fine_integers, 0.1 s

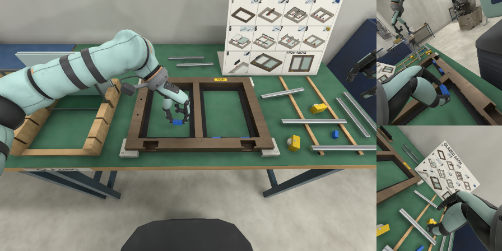R 442 -401 199, 1 0 -100, 100 0 1, 25, tips 12 13 105, 13 65 105, 6 37 62. L 445 18 75, -27 3 -96, 9 100 0, 13, tips 13 -21 104, 13 -56 106, 5 -37 55. Base. Camera 183 -4 431, 56 -2 -83, -3 -100 0
44201,-40080,19853,22172,22211,82,2520,1209,1326,10453,1254,6500,10525,565,3711,6175,44471,1797,7519,-1261,-28629,-195,1271,1288,-2103,10449,1329,-5595,10559,535,-3673,5543,0,0,0

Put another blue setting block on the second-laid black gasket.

44214,-40081,19854,22170,22210,78,2525,1217,1301,10455,1259,6485,10524,566,3693,6111,43149,1101,5186,-1517,-27546,-325,0,1425,-3774,9950,1542,-3887,10033,533,-3672,5438,-2,1,1
